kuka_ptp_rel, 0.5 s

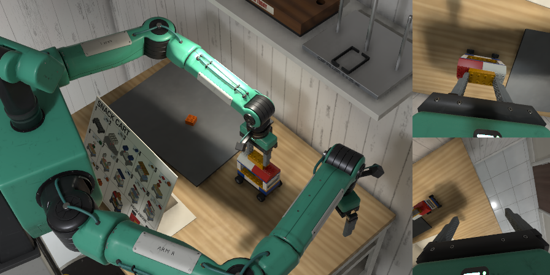R joints 97 55 -94 83 -87 92 -152, 656 -413 319, 0 0 -100, 0 -100 0, 110. L joints 85 5 -103 71 89 -76 -95, 636 -58 153, 0 0 -100, -31 95 0, 57. Torso joints 729. Base. Camera 116 -1002 1580, 22 59 -78, 90 -42 -6

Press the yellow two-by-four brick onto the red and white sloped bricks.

R: PTP_REL {A1 -0.03, A2 0.06, A3 -0.01, A4 0.10, A5 -0.02, A6 -0.06, A7 0.04}
L: PTP_REL {A1 -0.07, A2 0.15, A3 0.06, A4 0.17, A5 0.06, A6 0.09, A7 -0.02}
L: GRIP(72.2)
